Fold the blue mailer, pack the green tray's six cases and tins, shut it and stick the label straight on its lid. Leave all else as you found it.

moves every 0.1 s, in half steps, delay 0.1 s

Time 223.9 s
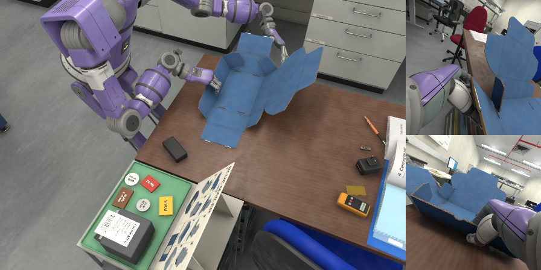C553 R502748495542590510587463467008t515533625i521554626m504558625r488561621e423724432 L565750536459552425409482537096t515512623i521394624m504393625r487393622e491705577

Rt500505500i500499499m500495500r500496500
Rt500505500m500495500r500496500
Rt501506498i500496499m500499499r500493500
Rt502516494i499489496m500497498r500490500
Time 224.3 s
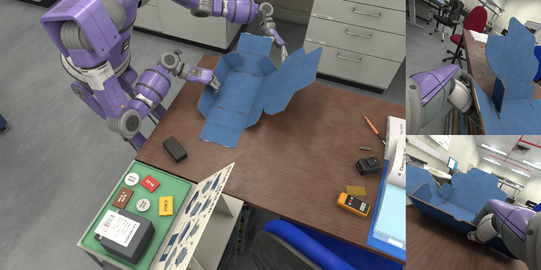C553 R502748495542590510587463467002t515537625i521553626m504553626r488557621e423724432 L565750536459552425409482537096t515512623i521394624m504393625r487393622e491705577

Rt503526487i498482492m500494495
Rt503528486i498481491m500492495r501495498
Rt503529486i498481491m501492496r501494497
Rm501494497
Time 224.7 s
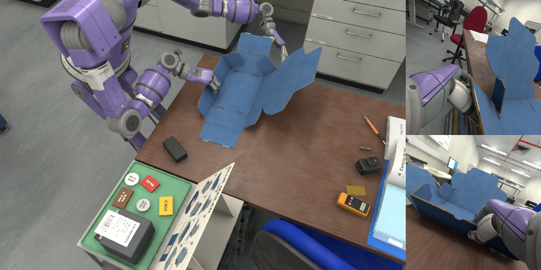C553 R502748495542590510587463467000t516539624i523551625m504552624r487552622e423724432 L565750536459552425409482537096t515512623i521394624m504393625r487393622e491705577

R502500498502502504500t503528487m501494498r501495498
R504498496505502511500
R506498497506500517500
R508498497506500519500
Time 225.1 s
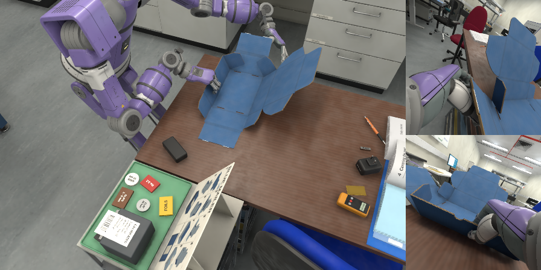C553 R503748494537592512589469466000t515538624i520550625m505552624r488552622e424724433 L565750536459552425409482537096t515512623i521394624m504393625r487393622e491705577

R508498497508500519500
R508498497508500519500e520494498
R509498495506500517500
R509500495506502517500
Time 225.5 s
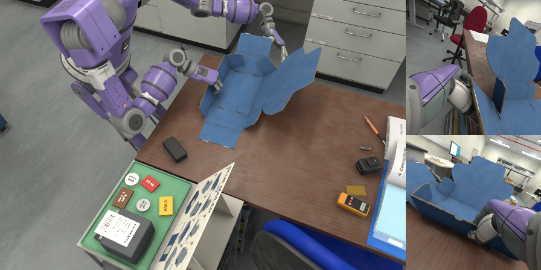C553 R504747494524596517592483465000t515538624i520550625m505551624r488551622e428723433 L565750536459552425409482537096t515512623i521394624m504393625r487393622e491705577

R506500497506500515500
R504500498503500508500
hold
hold
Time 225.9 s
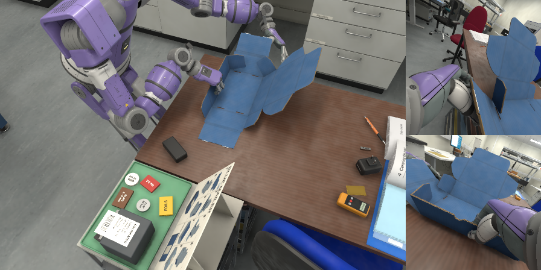C553 R505747494518597519593490465000t515538624i520550625m505551624r488551622e430722433 L565750536459552425409482537096t515512623i521394624m504393625r487393622e491705577

L493490487498500504500
L489478477495502507500
R500502500 L485478470493502511500
Rm500495498r501494497 L486482468490502515500
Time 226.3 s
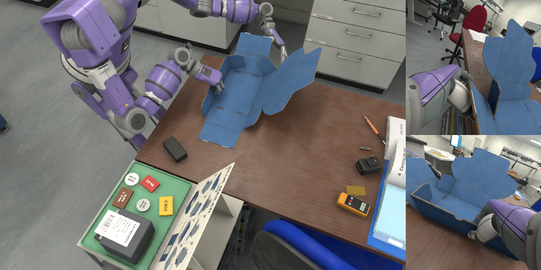C553 R505747494518597519593489465000t515538624i520550625m505551624r488551622e430722433 L563747533457549424410480538096t515512623i521394624m504393625r487393622e490706577

R500502502 L484488464490502517500
L484492462490504517500
L485496460490506517500
R500504500 L484498462490508517500
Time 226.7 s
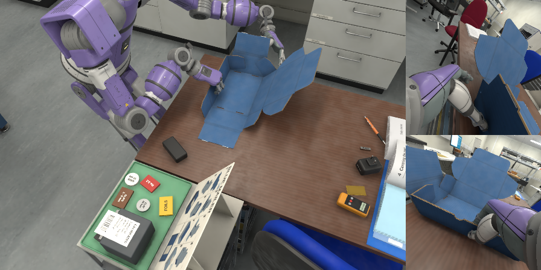C553 R505747494518597519593489465000t515538624i520550625m504551624r488551622e430722434 L560745525450538422413473542096t514512623i521394624m504393625r487393622e490707576

L486498462490510515500t501500500
R500506500 L486500464490510513500
L493500477495506507500t502500500
hold
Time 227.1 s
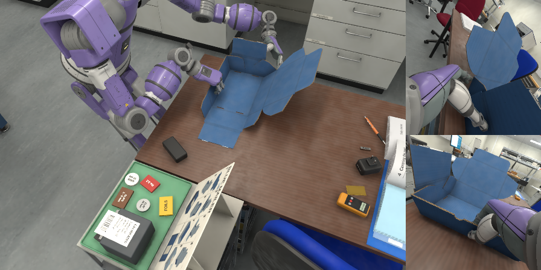C553 R505747494518596519593489465000t515538624i520550625m504551624r488551622e430723434 L556744518441527424420467550096t514512623i521394624m504393625r487393622e494708570

hold
L500500500500500500500
Rm500496498
Lt502500500
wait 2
Lt502500500
hold
Lt502499500
hold
Lt502498500
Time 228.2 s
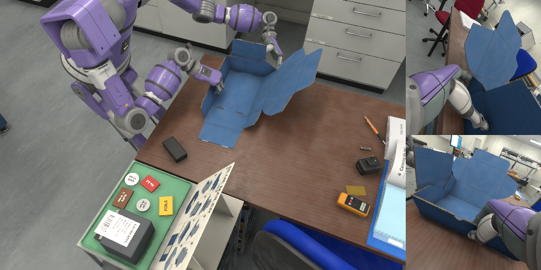C553 R505747494518596519593489465000t515538624i520550625m504551624r488551622e430723434 L556744518441527424420467550096t515513623i521394624m504393625r487393622e494708570

Ri499481491m500497499 Lt502498500
Lt502497500
Lt502497501
Ri497482492
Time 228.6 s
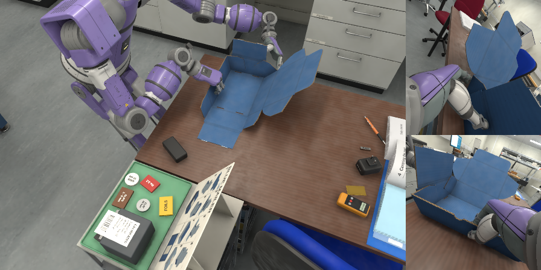C553 R505747494518596519593489465000t515538624i522550625m504552624r488551621e430723433 L556744518441527424420467550096t516510622i521394624m504393625r487393622e494708570

Lt501498501
hold
hold
R502504502502500504500 L492500501494500503500
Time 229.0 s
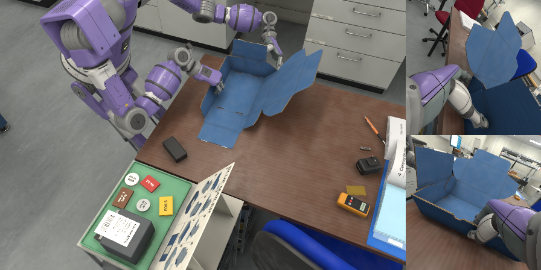C553 R505747493518596519593489464000t515538624i522550626m504552625r488551621e430723433 L556744518441527424420467550096t516510623i521394624m504393625r487393622e494708570

R502504500503500508500 L484502502489502507500
R504504500503500508500 L478504501487502511500t500499500
R504504500503500508500 L478502501485502510500
R504504500503500508500 L476500501487504507500i500502501
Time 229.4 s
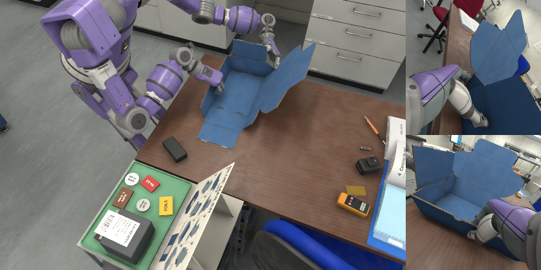C553 R505747493514597521593495464000t515538624i522550626m504551624r488551621e431722434 L553744518439516423423467554096t516508623i521393624m504393625r487393622e493709569

R504504500503500508500 L476498501490508503500
R504504500503500510500 L480498500496510502500
R504504500503500510500 L484498498500512502500i499503501
R506504501505500509500 L490498499505510505500
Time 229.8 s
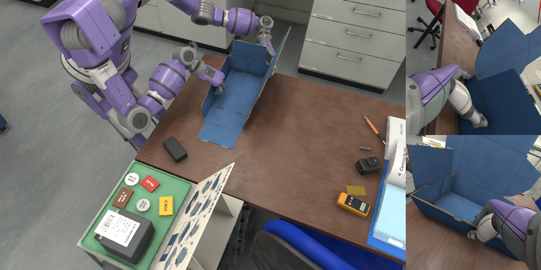C553 R506747493507597523593501464000t515538624i522550625m504551624r488551621e432722435 L548743518434512426427468560096t515508623i521394624m504393625r487393622e493709569

R506504501503500508500 L494498497509508507500i499503501
hold
L498498500504502502500r501501500
Li501501500m500502500
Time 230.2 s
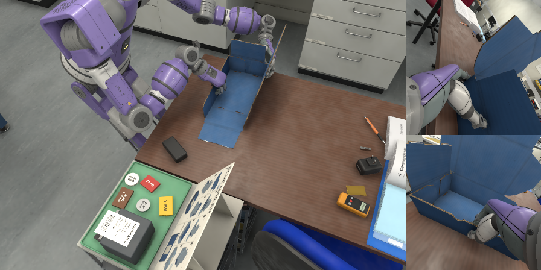C553 R506747493504597524593505464000t515538624i522549625m504551624r488551621e434722435 L548743518431513429430463562096t514509623i520395624m504392625r487392622e494708569

R500504502502500500500 Lm499502501
Ri497483491m500498499r500494497 Lt503499500r500502500
hold
hold
